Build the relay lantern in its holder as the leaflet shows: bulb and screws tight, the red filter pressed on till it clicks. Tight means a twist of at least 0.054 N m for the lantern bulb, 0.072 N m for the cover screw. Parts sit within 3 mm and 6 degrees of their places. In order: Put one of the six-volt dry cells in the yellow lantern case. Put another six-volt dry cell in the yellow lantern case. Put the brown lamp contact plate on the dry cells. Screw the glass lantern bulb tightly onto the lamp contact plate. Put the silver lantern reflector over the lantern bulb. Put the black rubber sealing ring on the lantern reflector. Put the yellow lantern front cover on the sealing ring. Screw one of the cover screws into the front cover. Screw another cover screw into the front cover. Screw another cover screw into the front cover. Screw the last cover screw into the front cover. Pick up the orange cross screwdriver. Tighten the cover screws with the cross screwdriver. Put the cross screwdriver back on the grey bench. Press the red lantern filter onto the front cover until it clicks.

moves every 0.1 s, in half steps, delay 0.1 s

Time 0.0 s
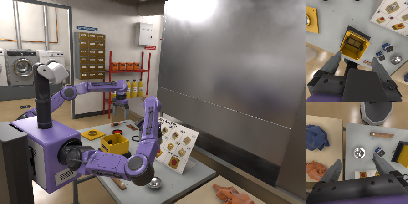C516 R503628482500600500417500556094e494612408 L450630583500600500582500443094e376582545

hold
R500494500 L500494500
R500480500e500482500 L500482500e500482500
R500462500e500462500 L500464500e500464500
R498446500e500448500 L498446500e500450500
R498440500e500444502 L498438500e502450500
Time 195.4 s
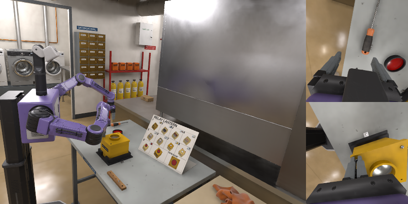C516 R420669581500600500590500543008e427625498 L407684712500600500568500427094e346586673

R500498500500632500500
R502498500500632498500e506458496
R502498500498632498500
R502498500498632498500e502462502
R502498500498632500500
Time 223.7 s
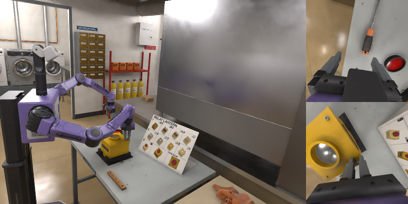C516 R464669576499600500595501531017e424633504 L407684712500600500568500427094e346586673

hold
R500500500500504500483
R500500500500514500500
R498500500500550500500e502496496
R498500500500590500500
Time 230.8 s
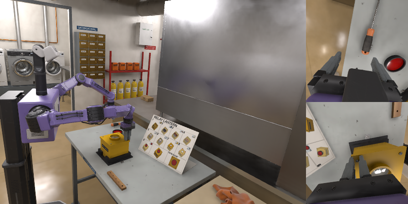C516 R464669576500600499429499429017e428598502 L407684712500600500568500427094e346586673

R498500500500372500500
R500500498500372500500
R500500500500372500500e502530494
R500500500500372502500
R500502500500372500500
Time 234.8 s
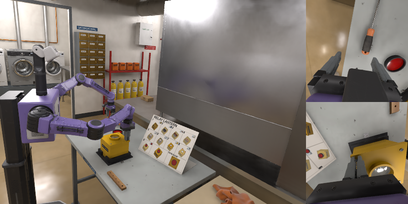C516 R464669576500600500413500451008e428619500 L407684712500600500568500427094e346586673

R502498498500630500500e502476496
R502498498500630498500
R502498496498628498500e502476500
R500498498498628500500
R500498498498628500500e500474500
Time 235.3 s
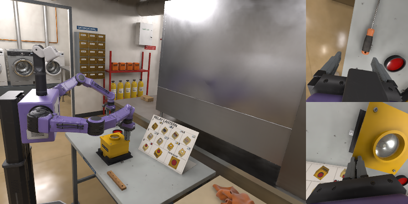C516 R464670576500600500412500547008e429613500 L407684712500600500568500427094e346586673

R500498498500628500500e500476500
R500498498500628498500
R500498498500628498500e500474500
R500498498498628500500
R500498500500628500500e498472504
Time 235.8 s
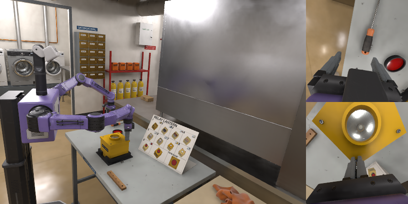C516 R464670576500600500491500600008e429607500 L407684712500600500568500427094e346586673

R500498500500628500500
R500496500500628498500e498474504
R500496500498630498500
R500496502498628500500
R496498504500616500500e478414535
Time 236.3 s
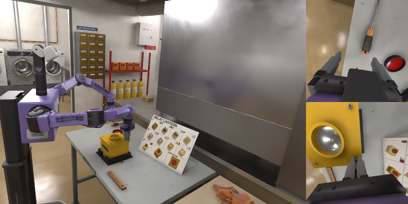C516 R464670576500600500579500561008e428601501 L407684712500600500568500427094e346586673

R496498502500596500500e457378564
R498498500500582498500e440372585
R502496500498572498500e429398595
R504494498498552498500e444438573
hold
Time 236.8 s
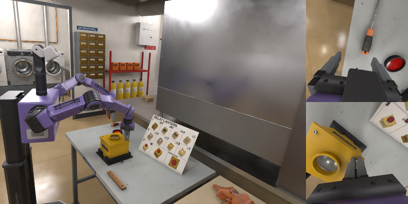C516 R463670576499600500600501491008e419580515 L407684712500600500568500427094e346586673

R504494498500508498500
hold
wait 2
R498500500500500500500
hold
hold
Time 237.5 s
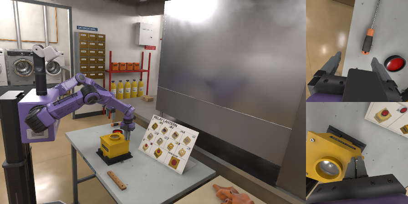C516 R464670576499600500598501478008e415576520 L407684712500600500568500427094e346586673

hold
R500496498500496500514
R502494498500486500509e494494506
R502494498500450498500e489492511
R500498500500410500500
R500500500500382500500
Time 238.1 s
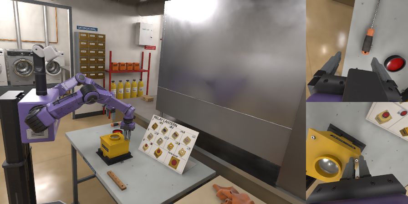C516 R464669576500600500599500489017e415575521 L407684712500600500568500427094e346586673

R500500500500374500500
R500500498500372500500
R498500498500372500500e524520469
R500498500500372500500
R500500500500372502500
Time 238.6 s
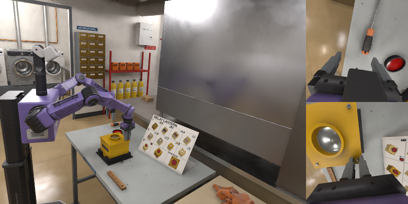C516 R464669576500600500567500574017e418578516 L407684712500600500568500427094e346586673

R502500500500372502500e521528471
R500502500500372502500
R500500498500372500500
R500500498500372500500e517530475
R500500500500372500500
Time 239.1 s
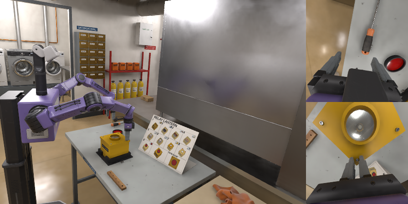C516 R464669576500600499474500597017e423584510 L407684712500600500568500427094e346586673

R500500500500372500500
R500500500500372500500e513532481
R498500500500372502500
R498500500500372502500
R500500500500372502500e509532484
